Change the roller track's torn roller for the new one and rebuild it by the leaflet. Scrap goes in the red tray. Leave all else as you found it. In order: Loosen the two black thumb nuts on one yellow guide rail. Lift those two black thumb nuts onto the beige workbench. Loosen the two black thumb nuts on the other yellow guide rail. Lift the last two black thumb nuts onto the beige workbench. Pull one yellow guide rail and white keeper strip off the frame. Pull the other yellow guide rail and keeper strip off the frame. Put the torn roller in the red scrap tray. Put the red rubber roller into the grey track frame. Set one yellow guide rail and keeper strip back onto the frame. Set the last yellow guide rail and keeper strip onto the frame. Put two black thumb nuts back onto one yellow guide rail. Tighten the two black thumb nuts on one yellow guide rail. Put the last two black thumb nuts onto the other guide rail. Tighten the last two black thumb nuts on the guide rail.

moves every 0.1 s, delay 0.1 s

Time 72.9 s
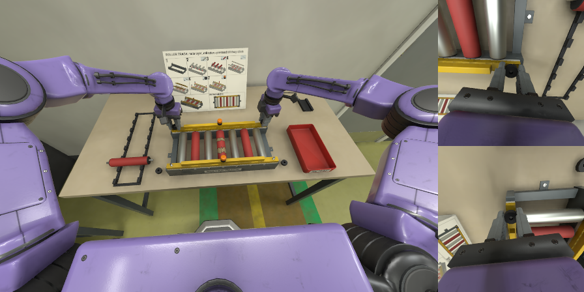C558 R551634365500600500530500405025e599555300 L449634356500600500400500495026e419537289 E496557

R499500500500434500500e507517500 L500499500500434500500
R500500500500434500500 L500499500500434500500
R499500500500434500500 L500499500500434500500
R499500500500434500500 L500499500500434500500e525493498
R499500500500434500500 L500499500500434500500
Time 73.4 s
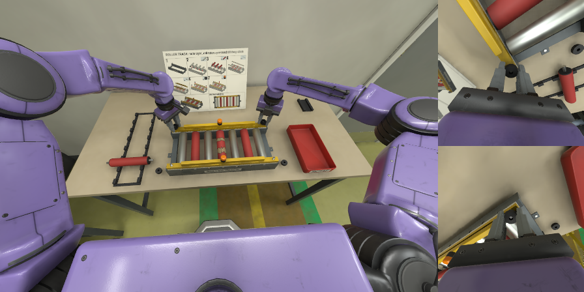C558 R551634365500600500597500475025e602562300 L449634356500600500451500413026e431532288 E496557

R499500500500434500500e504513499 L500499500500434500500
R499500500500434500500 L500499500500434500500
R499500500500434500500e503515500 L500499500500434501500
R499500500500437500500 L500499500500438501500
R500500500500456500500 L500499500500456501500
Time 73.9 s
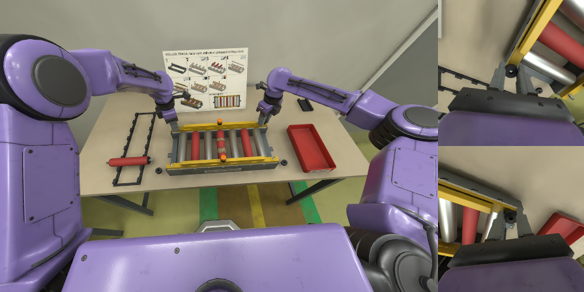C558 R551634365500600500573500568025e603567300 L449634356500600500547500412026e442530287 E496557

hold
hold
L500499500500499500500
hold
R500500500500500500510 L500499500500500500510
L500499500500500500509
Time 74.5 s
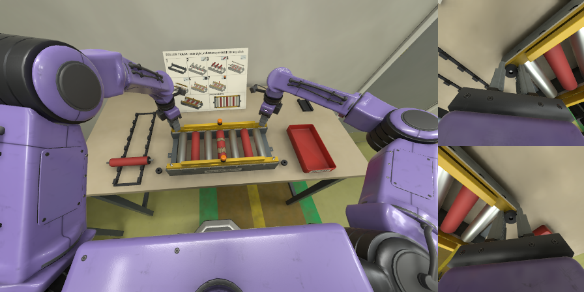C558 R551634365500600500551500586025e603569300 L449634356500600500571500429026e447531287 E496557

hold
hold
R500500499500503500500 L500500500500504500500
R500500499500522500500 L500500500500523500500
R500499500500544500500e499493500 L500500500500544500500e481500502
